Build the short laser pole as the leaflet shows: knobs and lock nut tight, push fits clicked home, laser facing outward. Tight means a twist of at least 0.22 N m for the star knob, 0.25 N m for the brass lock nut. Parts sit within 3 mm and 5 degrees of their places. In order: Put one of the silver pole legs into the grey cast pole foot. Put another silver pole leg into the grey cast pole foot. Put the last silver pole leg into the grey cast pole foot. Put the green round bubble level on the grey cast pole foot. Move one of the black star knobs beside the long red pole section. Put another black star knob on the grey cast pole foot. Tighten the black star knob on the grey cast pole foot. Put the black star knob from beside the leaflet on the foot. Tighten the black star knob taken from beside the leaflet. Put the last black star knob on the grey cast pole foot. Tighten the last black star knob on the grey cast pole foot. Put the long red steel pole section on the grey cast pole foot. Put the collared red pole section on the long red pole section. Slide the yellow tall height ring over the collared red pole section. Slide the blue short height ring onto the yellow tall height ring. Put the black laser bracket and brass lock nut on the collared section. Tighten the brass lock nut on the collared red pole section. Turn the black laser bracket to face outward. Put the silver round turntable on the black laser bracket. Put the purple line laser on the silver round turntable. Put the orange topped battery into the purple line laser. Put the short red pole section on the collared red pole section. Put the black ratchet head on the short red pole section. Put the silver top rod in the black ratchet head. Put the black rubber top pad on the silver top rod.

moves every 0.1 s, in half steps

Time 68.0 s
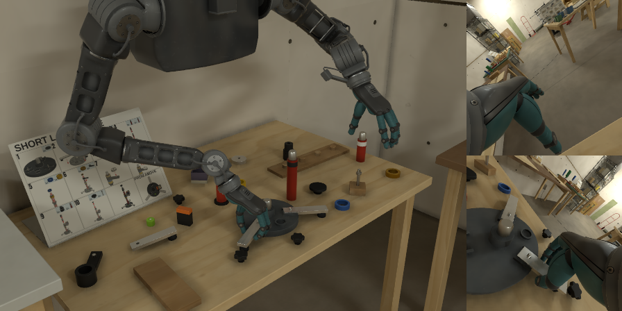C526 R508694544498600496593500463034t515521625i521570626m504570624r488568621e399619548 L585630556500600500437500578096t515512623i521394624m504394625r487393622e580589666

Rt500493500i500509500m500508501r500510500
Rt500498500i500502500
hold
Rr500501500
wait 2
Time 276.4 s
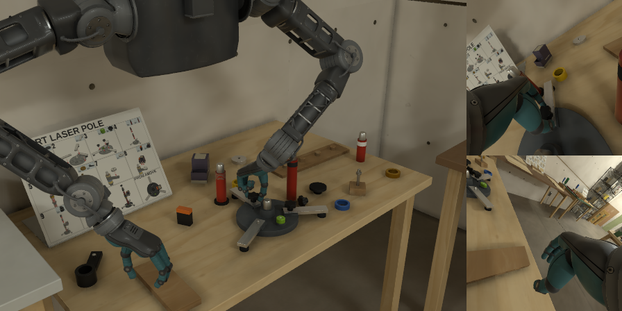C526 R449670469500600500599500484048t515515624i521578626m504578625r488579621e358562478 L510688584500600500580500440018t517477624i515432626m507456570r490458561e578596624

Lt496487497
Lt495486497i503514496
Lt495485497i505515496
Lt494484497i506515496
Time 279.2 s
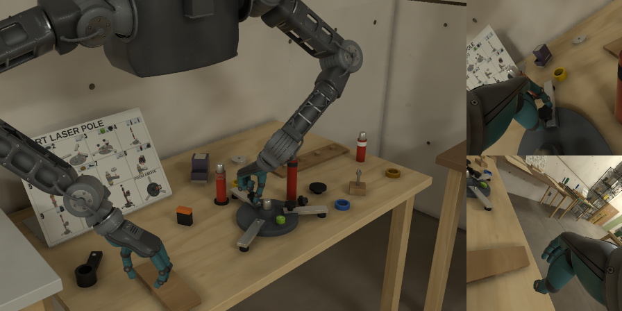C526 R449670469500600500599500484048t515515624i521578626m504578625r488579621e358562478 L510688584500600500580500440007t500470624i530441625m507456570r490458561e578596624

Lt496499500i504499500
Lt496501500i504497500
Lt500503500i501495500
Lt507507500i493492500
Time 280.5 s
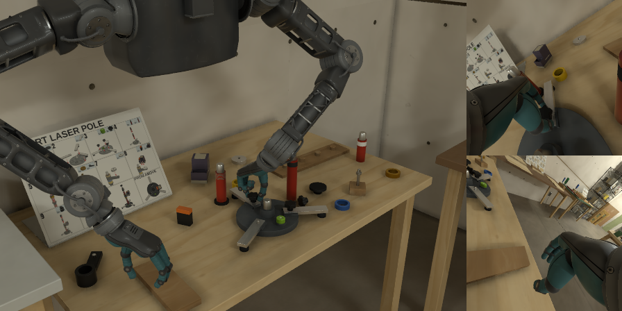C526 R449670469500600500599500484048t515515624i521578626m504578625r488579621e358562478 L510688584500600500580500440016t516476624i515434625m507456570r490458561e578596624

Lt495486497i506513496
Lt494485497i506514496
Lt495484498i504514497
Lt497483498i503515496
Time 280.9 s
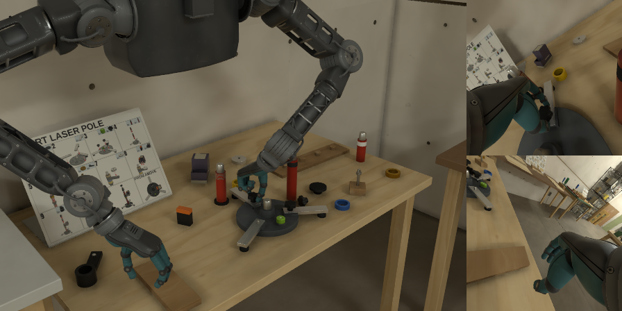C526 R449670469500600500599500484048t515515624i521578626m504578625r488579621e358562478 L510688584500600500580500440013t507475624i524436625m507456570r490458561e578596624

Lt499483498i501515496
Lt501483498
Lt496497500i503501500
Lt495500500i504497501
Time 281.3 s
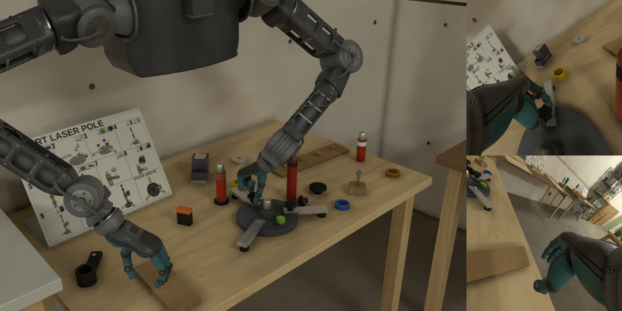C526 R449670469500600500599500484048t515515624i521578626m504578625r488579621e358562478 L510688584500600500580500440007t499471624i531441625m507456570r490458561e578596624

Lt498502500i503496500
Lt504505500i497493500
Lt512508500i488492500
Lt518507500i483493500
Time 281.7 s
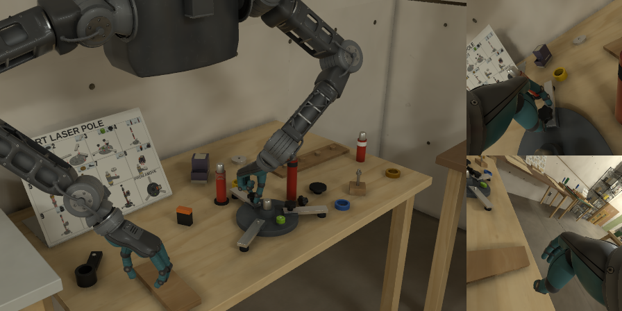C526 R449670469500600500599500484048t515515624i521578626m504578625r488579621e358562478 L510688584500600500580500440016t501476624i528433625m507456570r490458561e578596624

Lt516503500i486497500
Lt510496499i494504499
Lt503490498i499510498
Lt501486497i501514497
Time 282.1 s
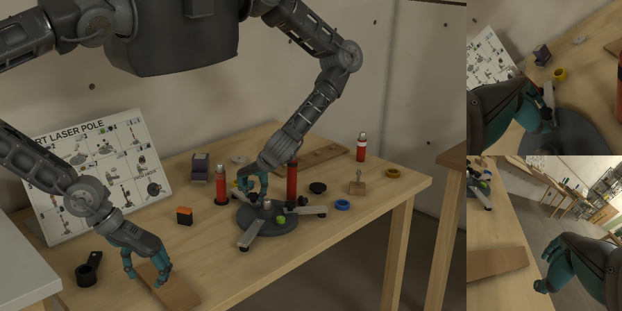C526 R449670469500600500599500484048t515515624i521578626m504578625r488579621e358562478 L510688584500600500580500440017t517477624i515433625m507456570r490458561e578596624

Lt498488498i502513498
Lt497488497i502512497
Lt496488498i503513497
Lt495487497i504513496
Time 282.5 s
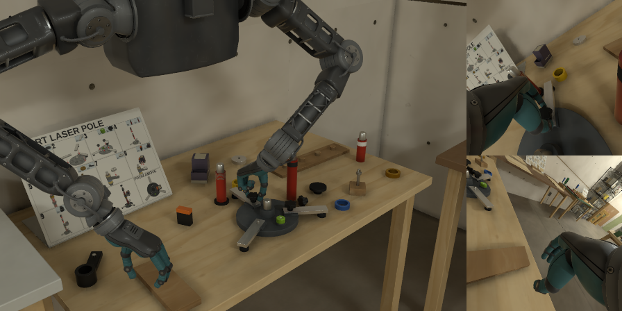C526 R449670469500600500599500484048t515515624i521578626m504578625r488579621e358562478 L510688584500600500580500440016t515476624i516434625m507456570r490458561e578596624

Lt495486497i506513496
L499502498t495484497i506514496
Lt496483498i505515496
Lt498483498
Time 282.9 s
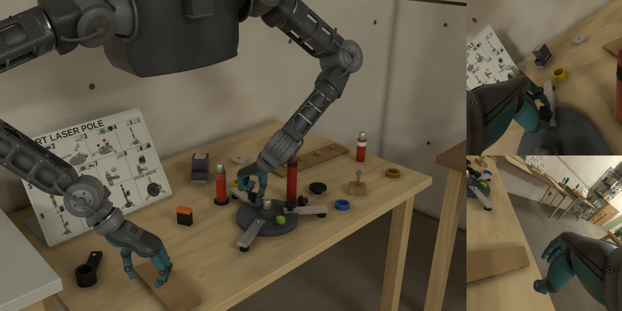C526 R449670469500600500599500484048t515515624i521578626m504578625r488579621e358562478 L510689584500600500580500440012t505474624i526438625m507456570r490458561e578596624

Lt500483499i499514497
Lt496496500i503502500
Lt495499500i504499500
Lt496501499i504497500
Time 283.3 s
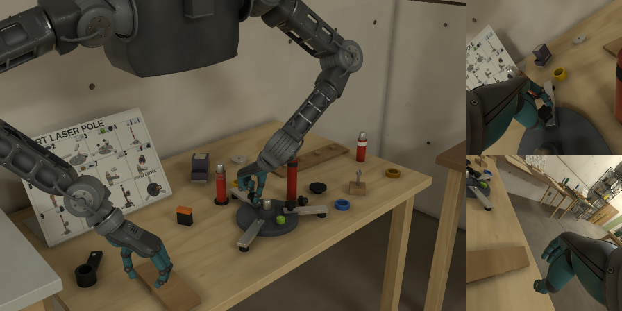C526 R449670469500600500599500484048t515515624i521578626m504578625r488579621e358562478 L510689584500600500580500440008t498471624i532440625m507456570r490458561e578596624

Lt501504500i499495500
Lt509508500i492492500
Lt516509500i484492500
Lt517506500i484494500
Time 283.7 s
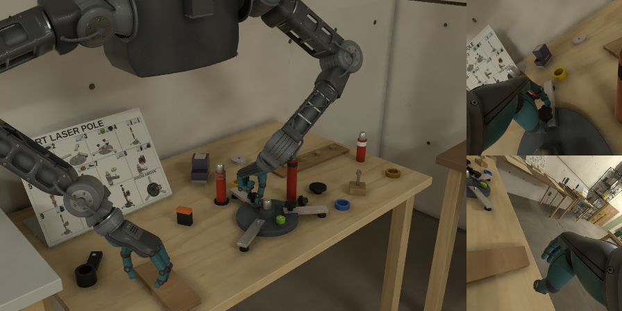C526 R449670469500600500599500484048t515515624i521578626m504578625r488579621e358562478 L510689584500600500580500440019t505478624i524432625m507456570r490458561e578596624

Lt512499499i490501499
Lt506492499i498508499
Lt502487498i501513498
Lt498487498i502514498
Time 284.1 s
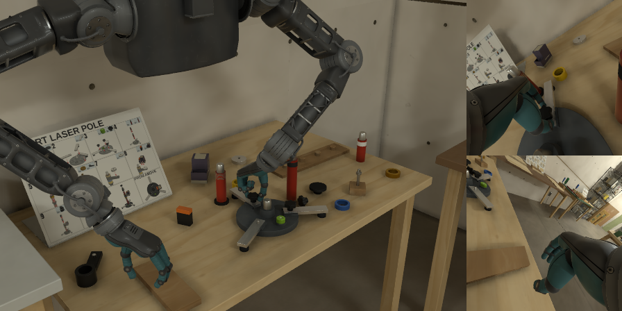C526 R449670469500600500599500484048t515515624i521578626m504578625r488579621e358562478 L510689584500600500580500440017t517476624i515433625m507456570r490458561e578596624

Li502513497
Lt496488497
Lt496487497i504513496
Lt495486497i505514496
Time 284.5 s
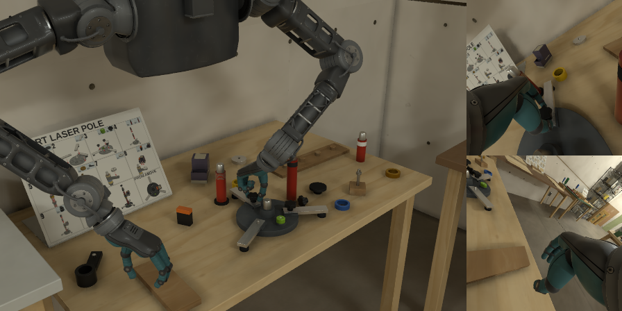C526 R449670469500600500599500484048t515515624i521578626m504578625r488579621e358562478 L510689584500600500580500440016t513476624i516434625m507456570r490458561e578596624

Lt495485497i506514496
Lt496484498i505515496
Lt497483498i503515496
Lt500483498i501515496
